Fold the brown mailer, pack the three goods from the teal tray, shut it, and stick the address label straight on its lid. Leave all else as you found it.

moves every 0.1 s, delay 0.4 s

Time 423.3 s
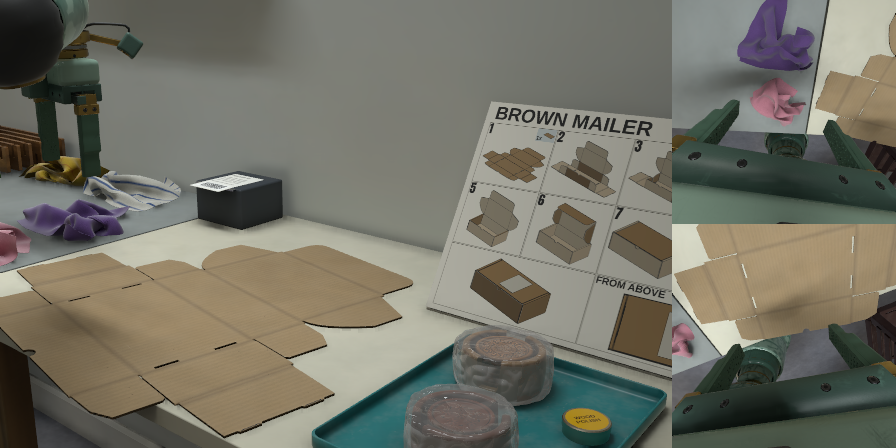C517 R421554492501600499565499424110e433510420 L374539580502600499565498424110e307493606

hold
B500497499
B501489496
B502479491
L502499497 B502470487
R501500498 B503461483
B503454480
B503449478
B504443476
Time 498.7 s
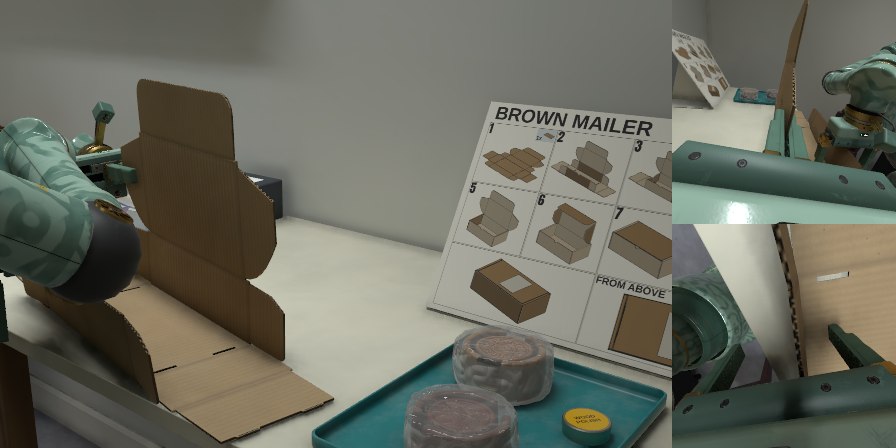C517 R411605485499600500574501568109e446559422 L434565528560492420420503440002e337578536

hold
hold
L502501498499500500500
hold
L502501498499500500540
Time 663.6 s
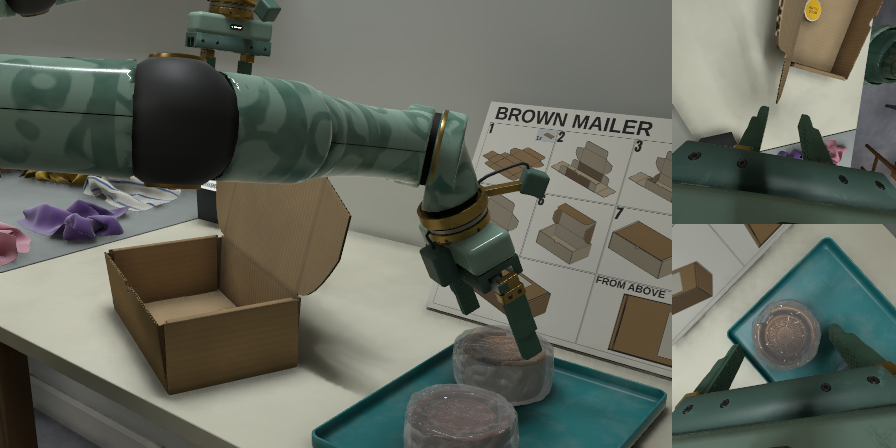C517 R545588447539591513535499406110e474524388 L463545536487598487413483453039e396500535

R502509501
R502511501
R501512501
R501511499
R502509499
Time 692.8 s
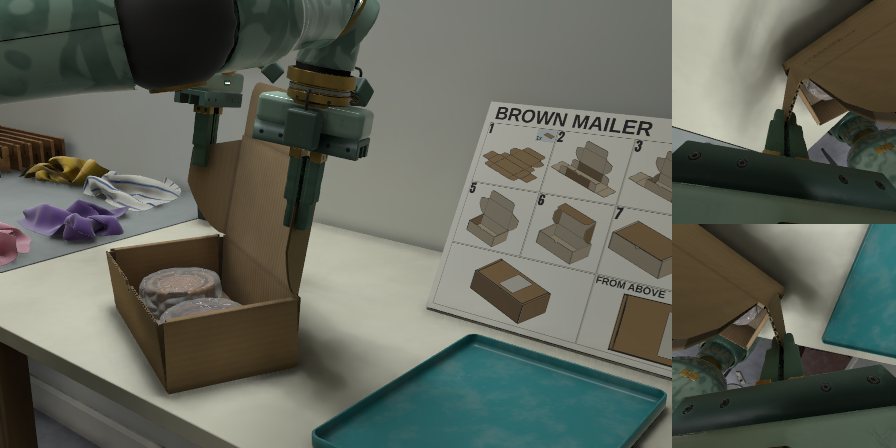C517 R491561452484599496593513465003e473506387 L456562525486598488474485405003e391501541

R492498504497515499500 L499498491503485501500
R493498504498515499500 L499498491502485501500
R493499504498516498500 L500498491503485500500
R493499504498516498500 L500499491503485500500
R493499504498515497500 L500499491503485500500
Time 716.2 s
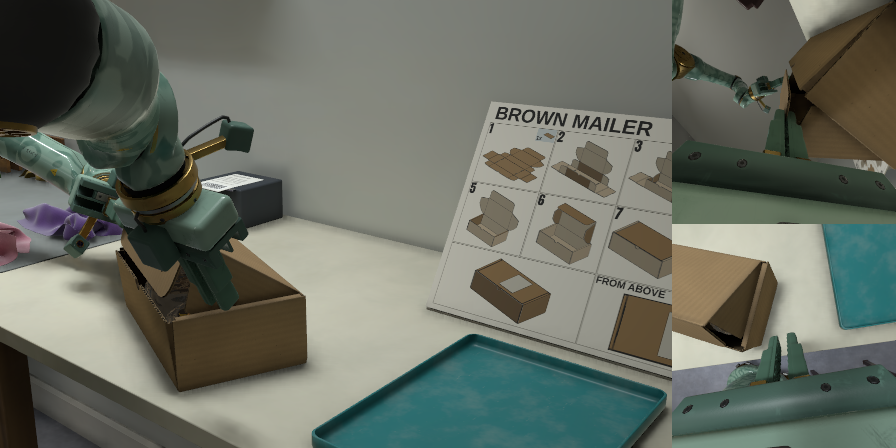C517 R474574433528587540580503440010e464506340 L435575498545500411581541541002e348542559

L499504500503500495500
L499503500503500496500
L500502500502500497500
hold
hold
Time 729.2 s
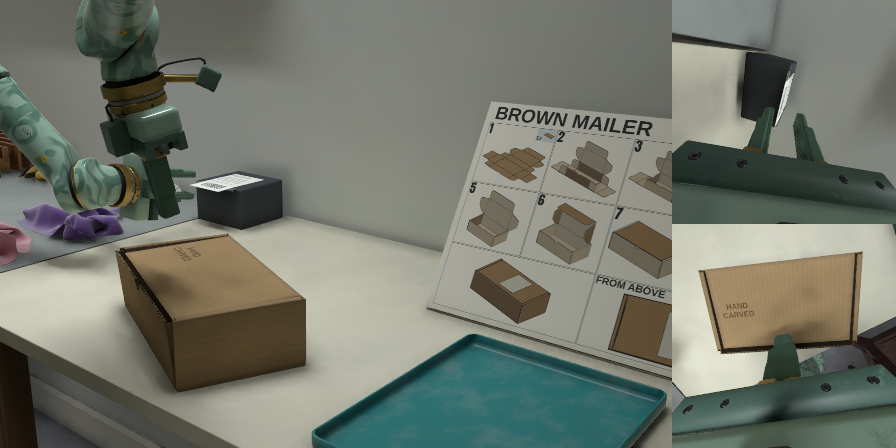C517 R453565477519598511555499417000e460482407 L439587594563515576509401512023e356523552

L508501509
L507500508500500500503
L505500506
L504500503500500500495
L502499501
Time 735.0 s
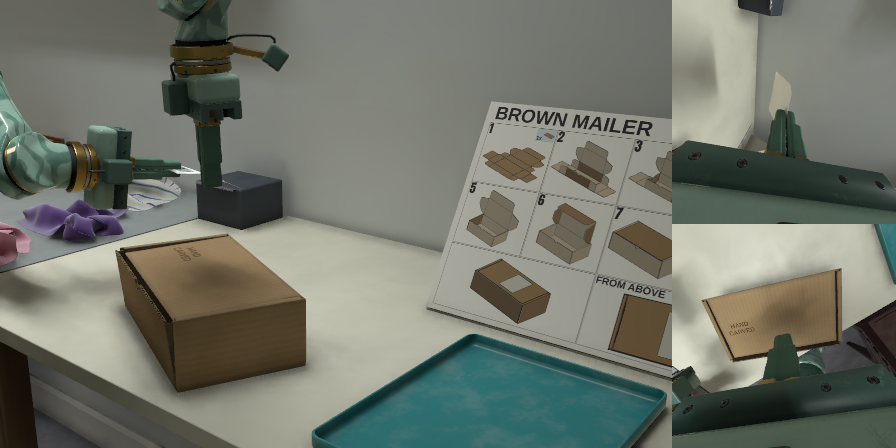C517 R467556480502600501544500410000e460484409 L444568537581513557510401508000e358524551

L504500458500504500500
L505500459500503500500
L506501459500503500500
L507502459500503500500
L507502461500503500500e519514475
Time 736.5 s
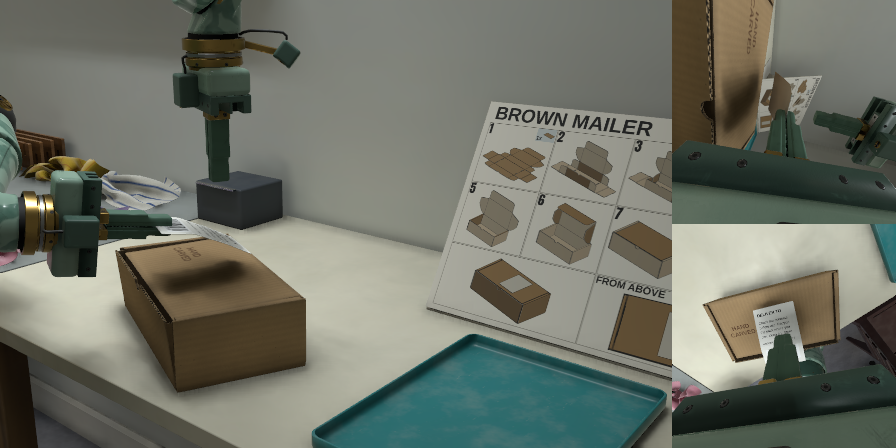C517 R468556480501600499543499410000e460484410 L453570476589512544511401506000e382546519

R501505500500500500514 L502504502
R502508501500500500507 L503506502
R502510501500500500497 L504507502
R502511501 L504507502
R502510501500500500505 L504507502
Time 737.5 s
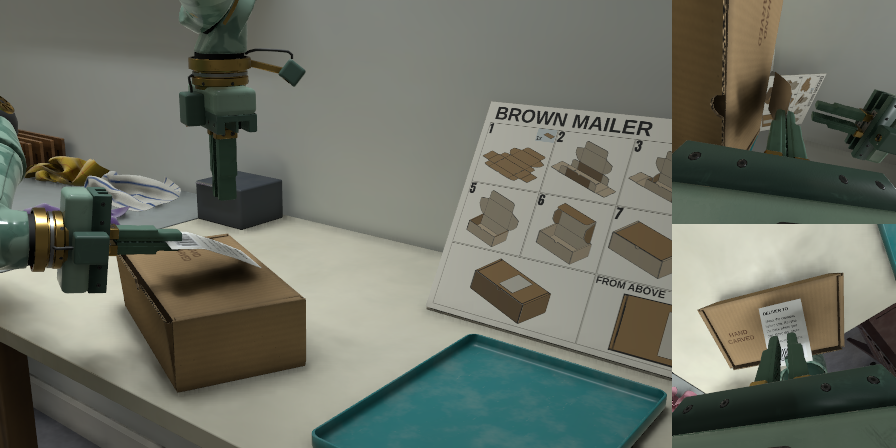C517 R469561481500600499543499410010e460488411 L456575476589512543510401506000e383547517

R502510501500500499505 L498504499499500503500
R502511501 L498504499498500504500
R502510501500500500503 L498505499497500506500
R502510501 L498505499497500507500
R502510501500500500503 L499504499497500506500
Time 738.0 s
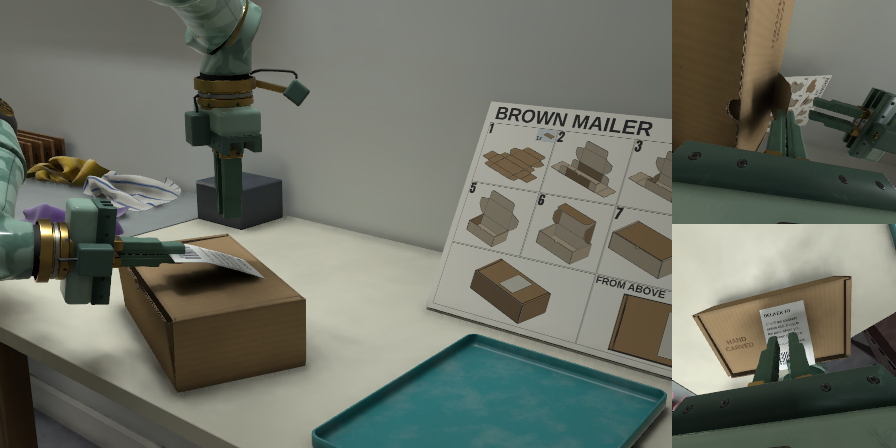C517 R471568482501600500543500410018e459493412 L457579475589515543513401508000e383547516

R502510500 L499504500497500505500e503495503
R501509500 L499504500497500506500
R500509501 L499504500498500505500
R501508501500500499504 L499503500498500504500
R501506500 L499502500498500503500
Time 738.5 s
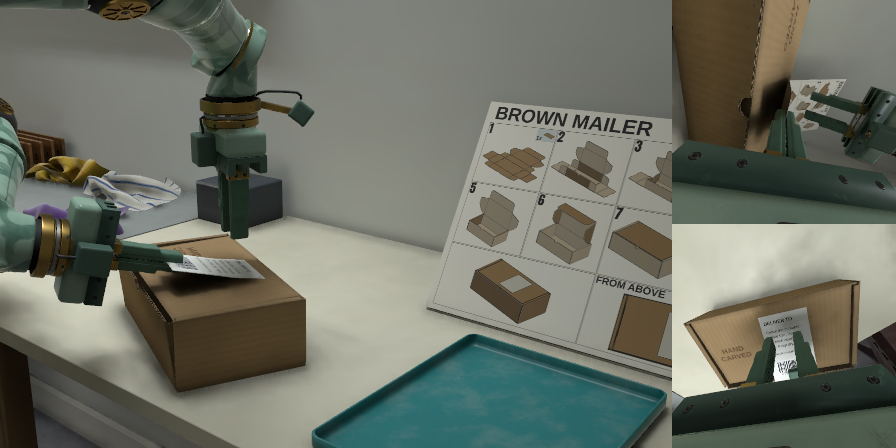C517 R472574482500600499543499410024e459497414 L456581475587527542524404513000e384546517

R500504500 L500501500499500502500
L500500500
hold
hold
R501503500
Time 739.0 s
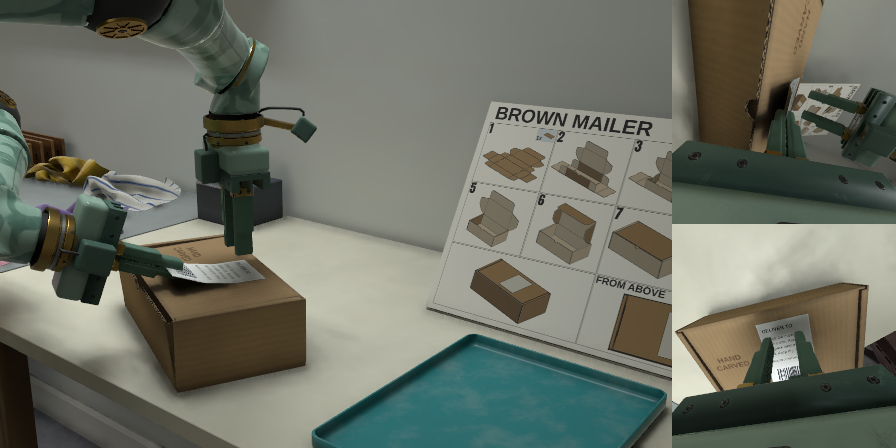C517 R473578483501600499543499410028e458500415 L455583475584536541531407517000e384545518

R502507501
R503508502
R503508502
R501507501
R500505500
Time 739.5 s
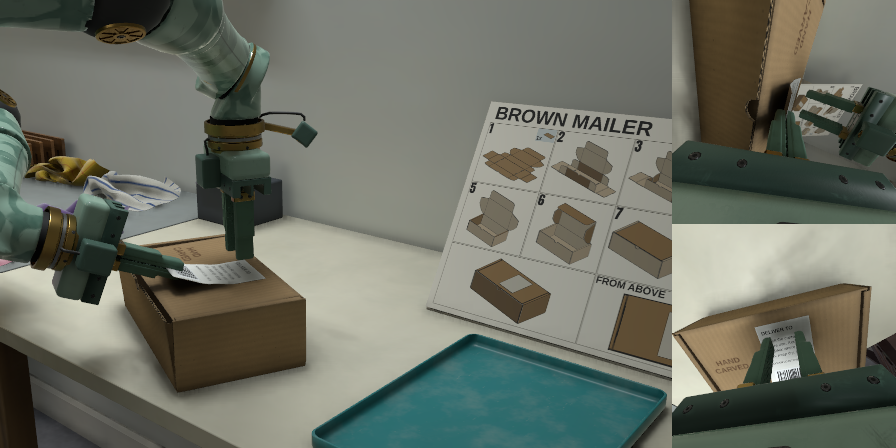C517 R473580483501600499543499410028e458501415 L456583475584536541532407517000e384545518

R500504500
R499503500
R499502500
R499502500
hold
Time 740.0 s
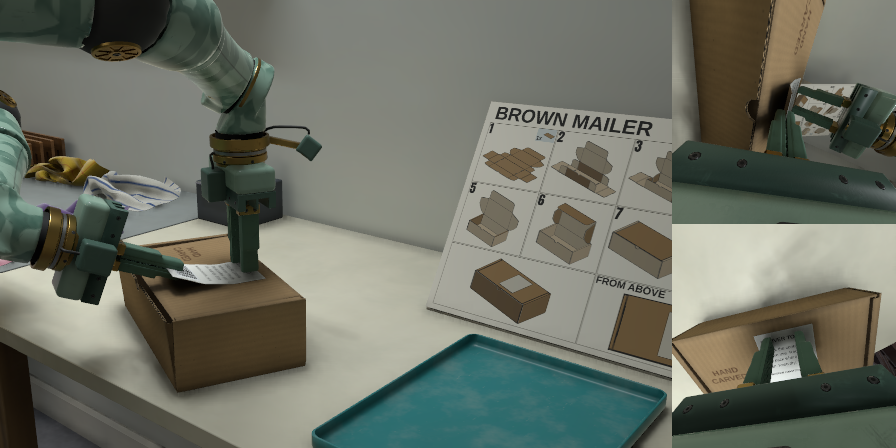C517 R474584483501600499543499410028e457504417 L456583475584536541532407517000e384545518

hold
hold
R500502499
R500503499
hold
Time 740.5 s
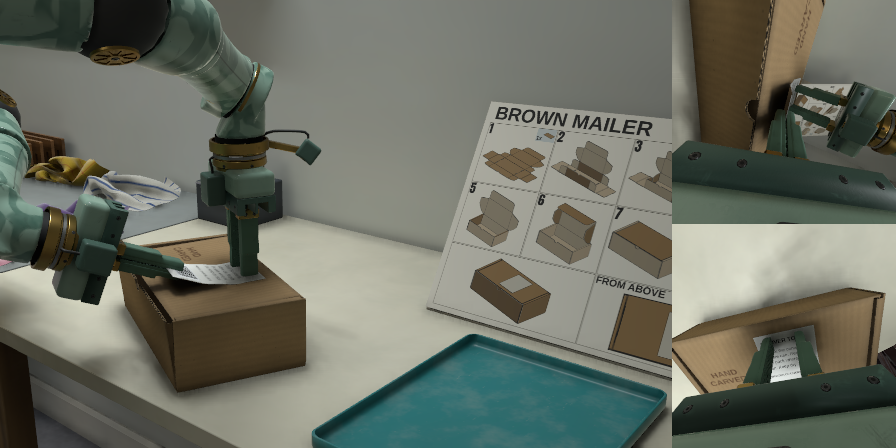C517 R474585483501600499543499410029e456505417 L456583475584536541532407517000e384545518

hold
L499500500500500500514
L499500500500500500508
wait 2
L499499499
L497499498
L495498497
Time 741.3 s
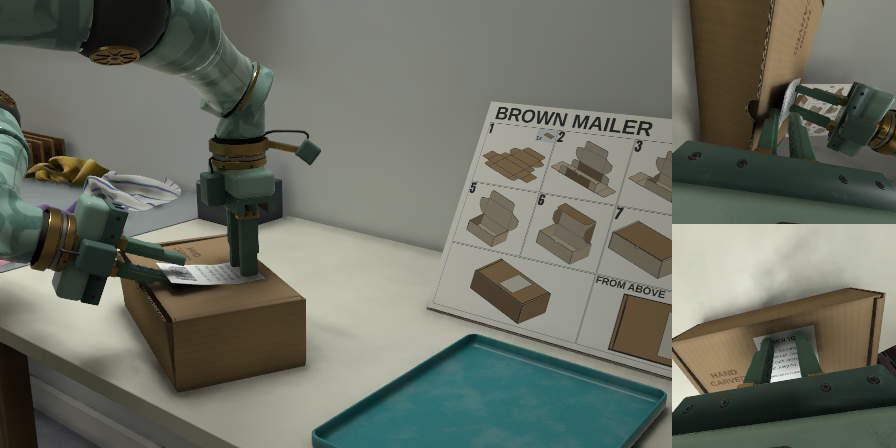C517 R474585483501600500543499410029e456505417 L455584475584536541532407516010e384545518

L493497497
L492496496
L491496495
L491496495
L491496496
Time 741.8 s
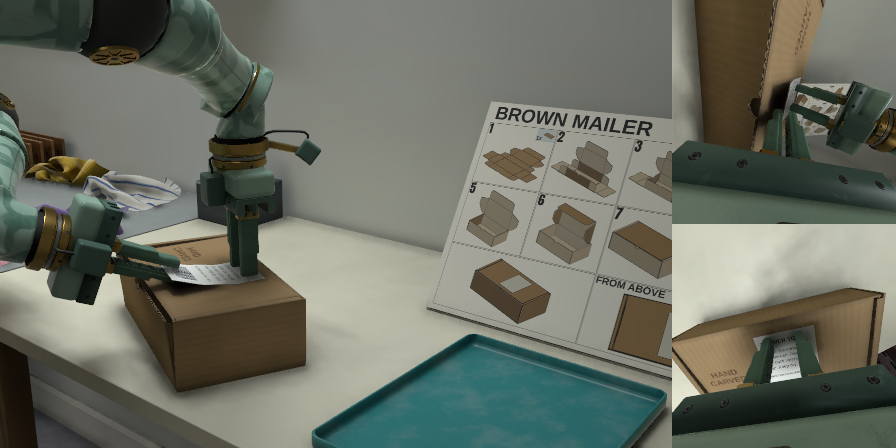C517 R474585483501600500543499410029e456505417 L454583474584536541532407517006e383546517

L492496497
L493497498
L495498498
hold
hold
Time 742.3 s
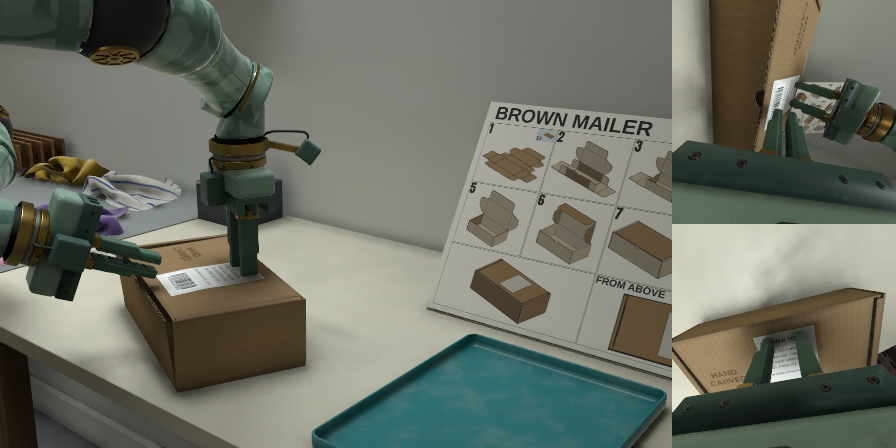C517 R474585483501600500543499410029e456505417 L449581472584536541532407517006e381549517

hold
R500499498 L497498508500500500504
R500495497 L492495516500499500509
R495493497 L487491525
R489495496 L483489533500498500514
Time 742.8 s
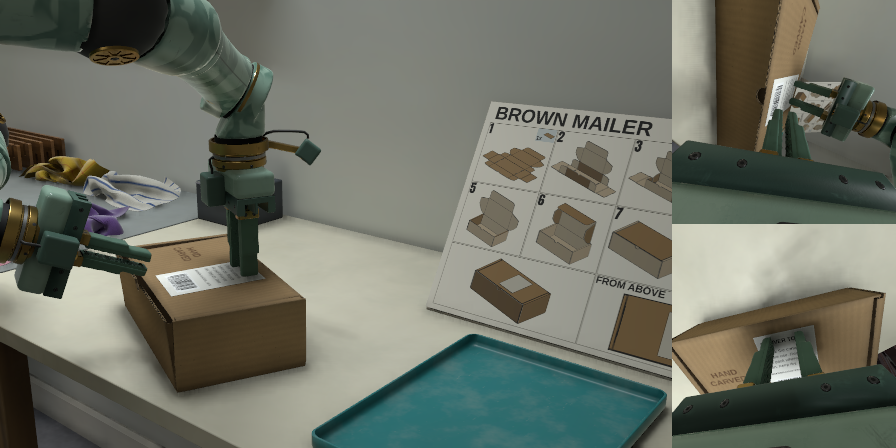C517 R474585483501600500543499410029e456505417 L447580471584536541532407517006e380550517

R488499496 L483490537
R490503495500500501500e502495497 L484491538501498500508
R494506496 L484490537501497500500
R498507498 L485489537501497499508
R499505500 L486489538501497499500
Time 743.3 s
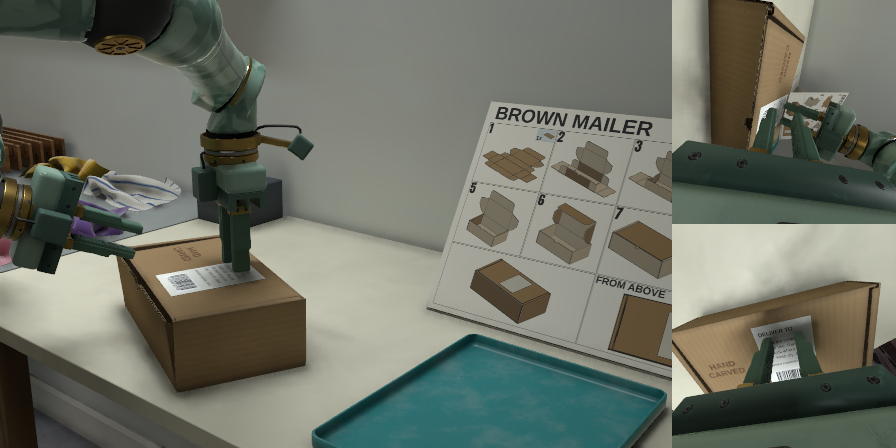C517 R471583482501600500543499410028e458503415 L441576484583536542532407518020e374547526

L486490540500497500508
R500504500 L486490540500496500500
R500503500 L486490539501496499508e475474522
R499499500 L486490539501497499500
R498495499 L487489539500497500508
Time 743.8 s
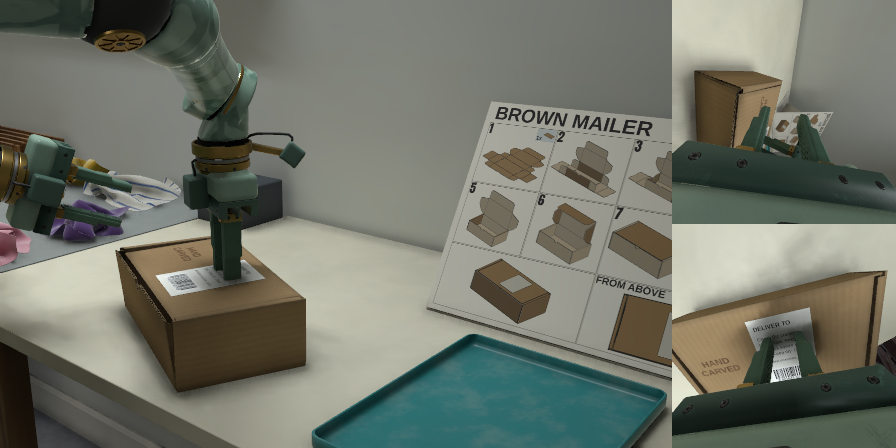C517 R469585481501600500543499410029e458502414 L432570507581535547530406518044e359535546

R494493498 L488488539500497500500
R490494496 L488488539501497499506
R489499495 L489488536501497499500
R489503495 L490490531500497499504
R494506496 L492493524
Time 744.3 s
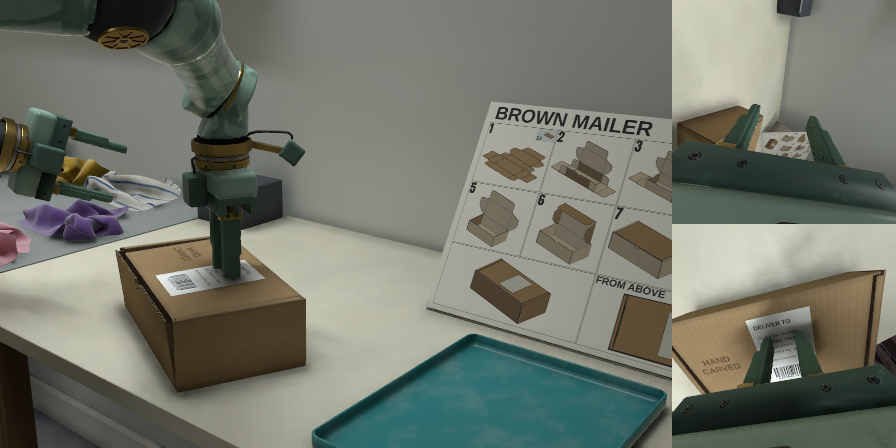C517 R468583480500600499543499410028e459501413 L424564529578534552528406519060e343520556

R498506498 L494496516501499500500
R500505499 L497497508501499500500
R500503500
hold
hold
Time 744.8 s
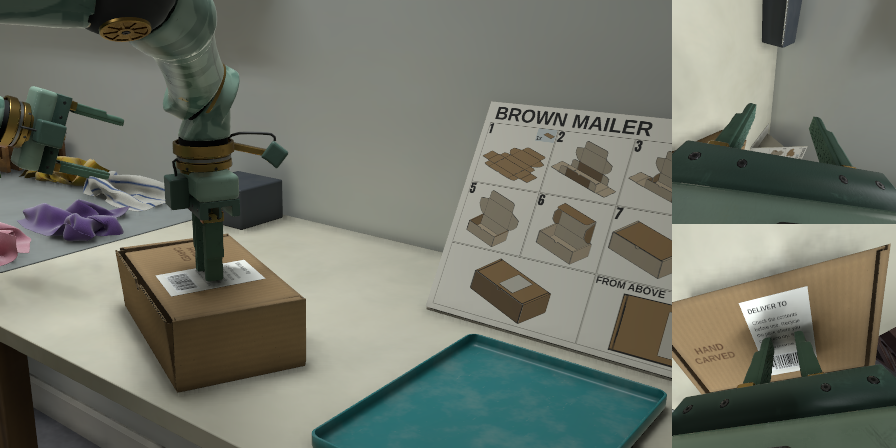C517 R464585478501600500543499410029e460501412 L420560544577533555526406520070e329512559

hold
R501499500
R500495499
R496493498
R490495495 L499499499
R488499494
R489502494
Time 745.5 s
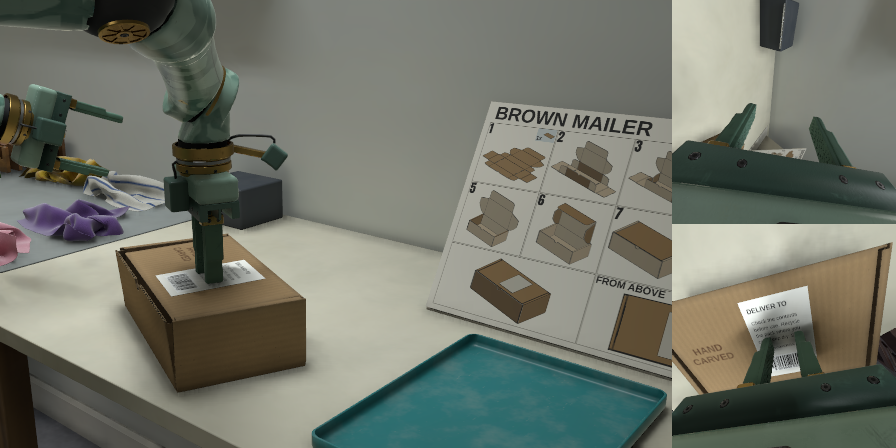C517 R464585478501600499543499410028e460500412 L419560544577533556526405520070e329511559

R494506496
R498507498
R499505500
R499503501
hold
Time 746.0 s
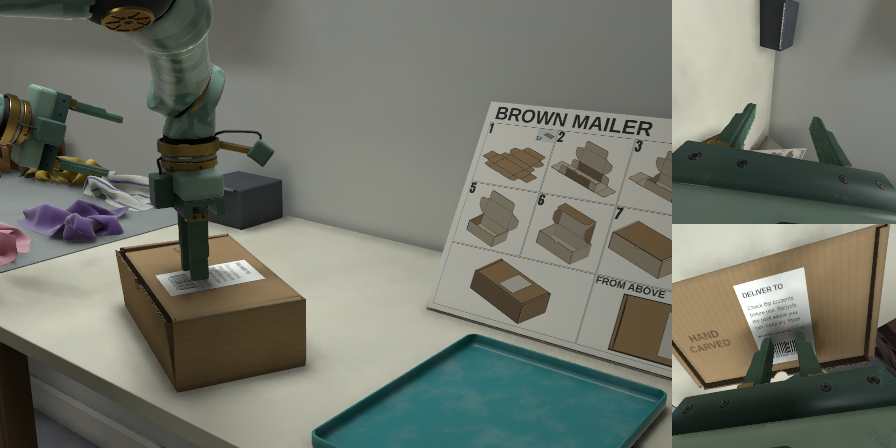C517 R459584476501600500543499410028e461499410 L419560544577533556526405520070e329511559

hold
R499499501
R499495501
R496493498
R492495495
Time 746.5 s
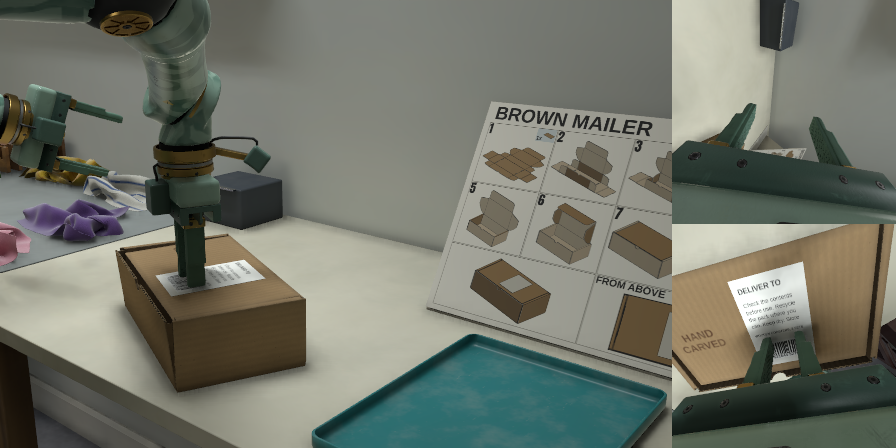C517 R459585476501600499543499410029e460499410 L419560544577532556526405519070e329511559

R489500494
R490503495
R494506498
R498507500
R500505500
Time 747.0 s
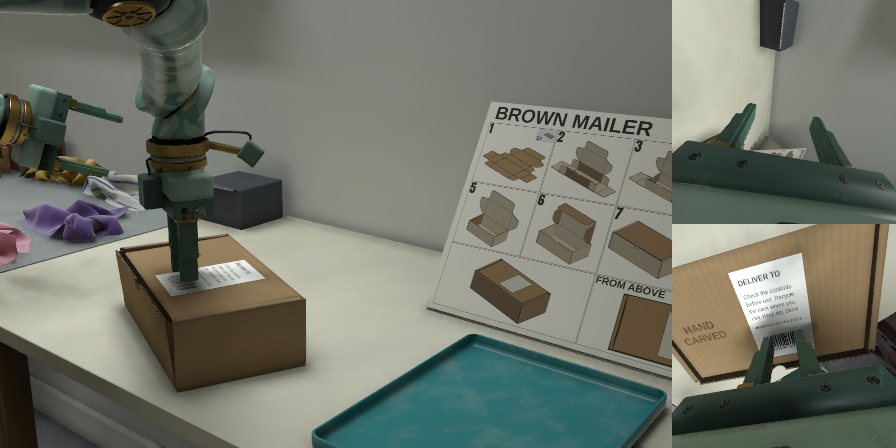C517 R457583475501600500543499410028e461497409 L419560544577532556526405520070e329511559

hold
hold
hold
hold
hold
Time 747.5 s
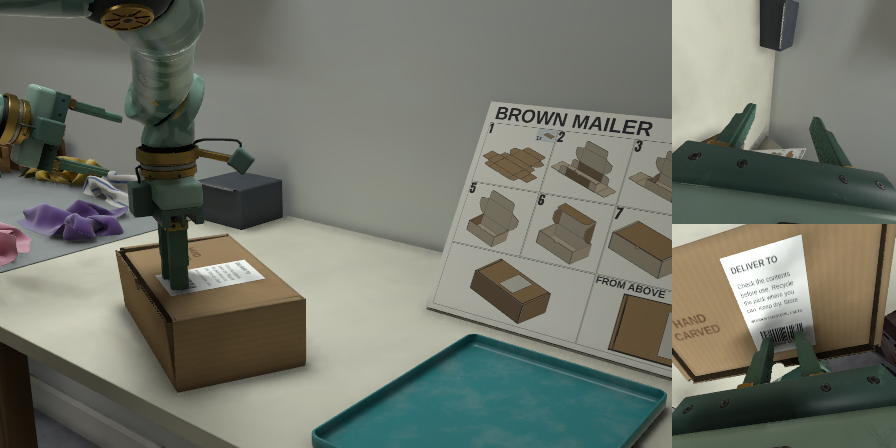C517 R455585474501600500543499410029e461498409 L419560544577532556526405520070e329511559

R500502499
R499502499
R498502498
R497502498
R496502498
R496502498
R497502498
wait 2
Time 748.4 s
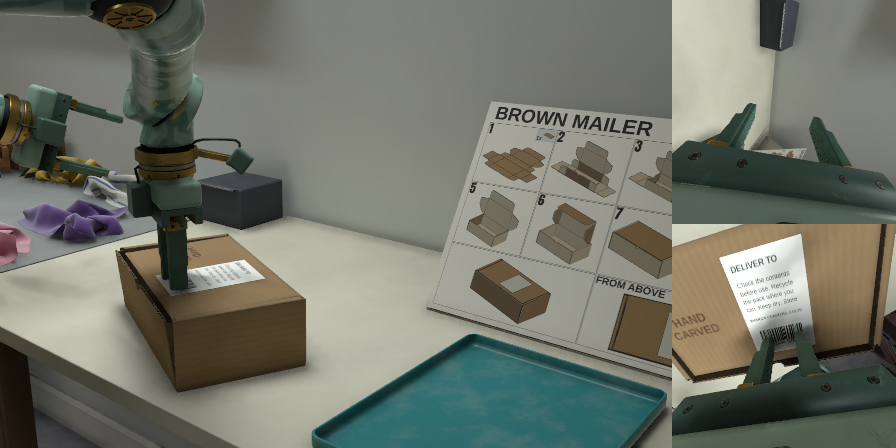C517 R454585474501600500543499410028e461498409 L419560544577533556526405520070e329511559

hold
R498493498
R499484498500500500507
R502475500
R503470500500500500516
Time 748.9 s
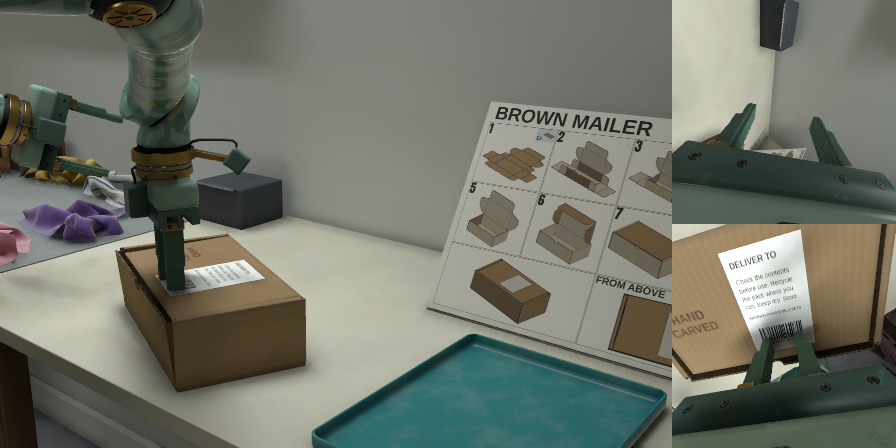C517 R454585474501600500543499410028e461497409 L419560544577533556526405520070e329511559

R504466500
R505465500500500501510
R504466501e498477497
R504467502499500500511
R503465502
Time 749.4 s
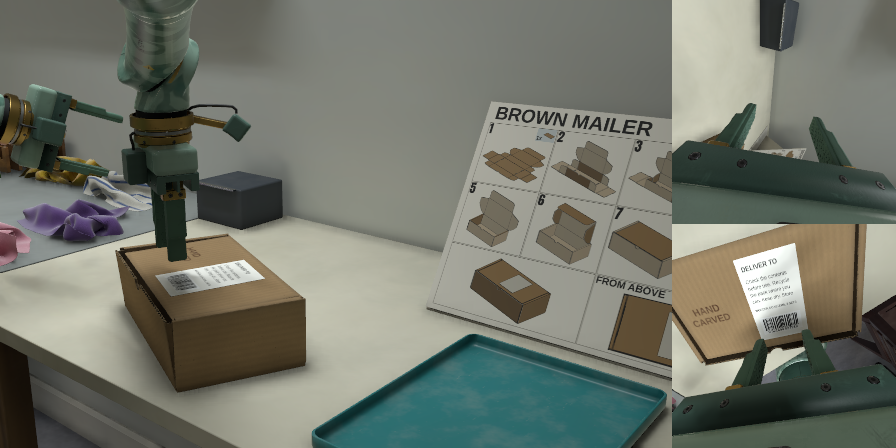C517 R454574473501600500543499410046e462491407 L419560544577532556526405520070e329511559

R503465501500500500509
R504469500
R504474499500500500504
R503480499
R502485499
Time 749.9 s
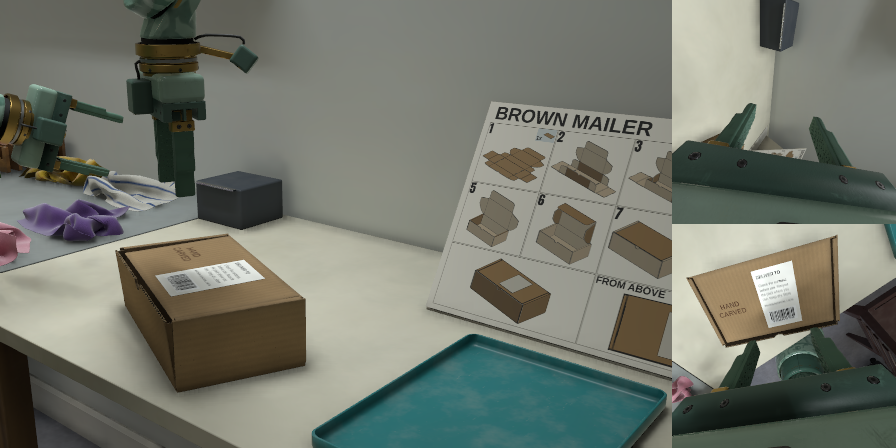C517 R457553474501600500543499410076e460477404 L419560544577532556526405520070e328512559

R501492499
hold
R500500500
hold
hold
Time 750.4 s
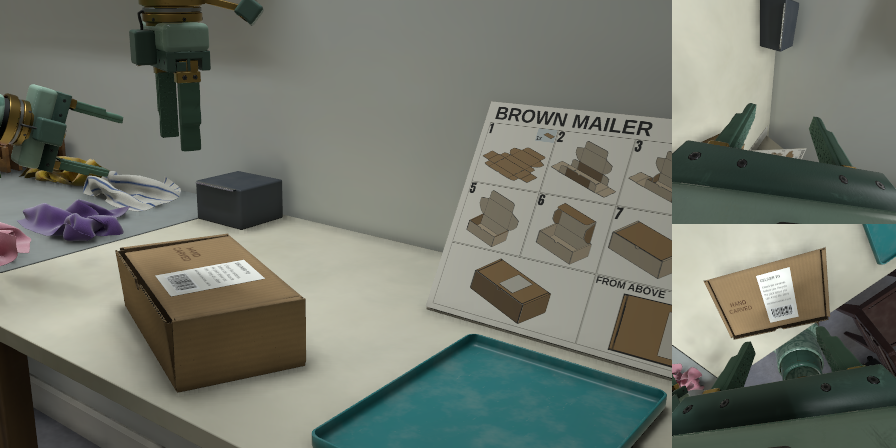C517 R458543474501600500543499410080e459472402 L419560544577533556526405520070e328512559

hold
hold
hold
hold
hold
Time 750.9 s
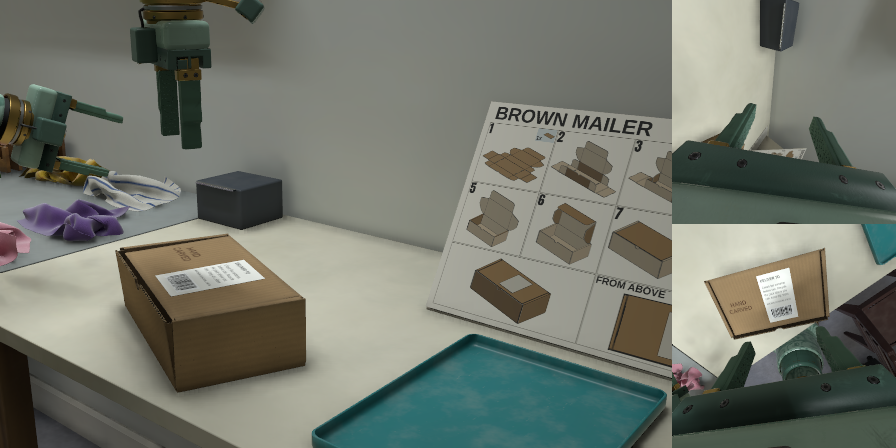C517 R458543474501600500543499410080e459472402 L419560544577533556526405520070e328512559

hold
hold
hold
hold
hold
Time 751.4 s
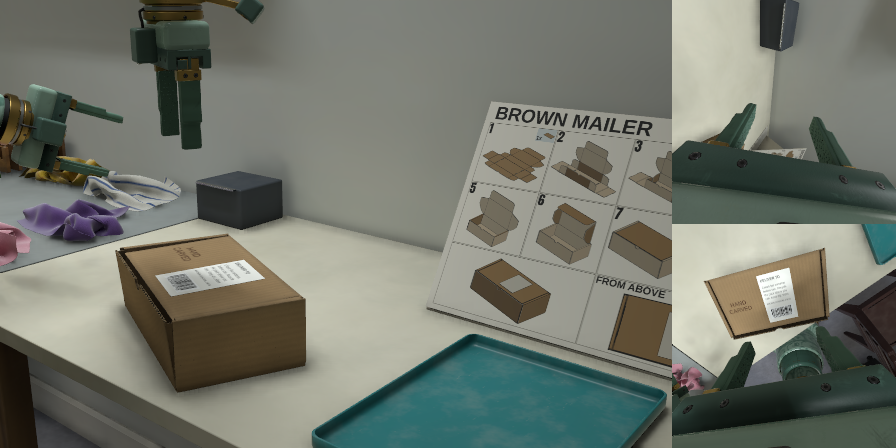C517 R458543474501600500543499410080e459472402 L419560544577533556526405520070e328512559

done
